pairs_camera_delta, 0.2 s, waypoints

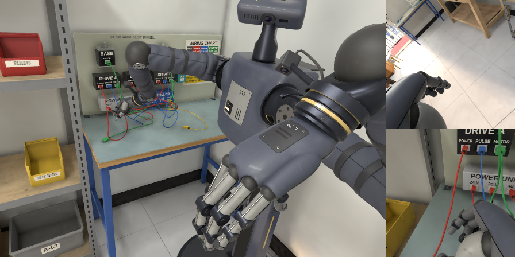R -382 -62 1241, -61 79 7, -48 -44 76, 19, tips 15 23 124, 15 70 125, 7 43 74, -10 40 66, -22 39 60. L 64 107 319, -9 88 46, 93 -9 36, 96, tips 15 12 123, 21 -106 124, 4 -106 125, -13 -107 122, -28 -104 102. Base. Camera 666, 9 -88 -46

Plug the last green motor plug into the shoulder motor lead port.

R: position x=-5 y=+22 z=-8 rotation rx=+0.0 ry=-8.6 rz=-3.0 grip=-1 thumb thumb_x=+0 thumb_y=+0 thumb_z=+0 index index_x=-1 index_y=+0 index_z=+0 middle middle_x=+0 middle_y=+0 middle_z=+0 ring ring_x=+0 ring_y=+0 ring_z=+0 little little_x=+0 little_y=+0 little_z=+0 | L: position x=+0 y=+0 z=+0 | base forward=+0 left=+0 turn_left=+0.0
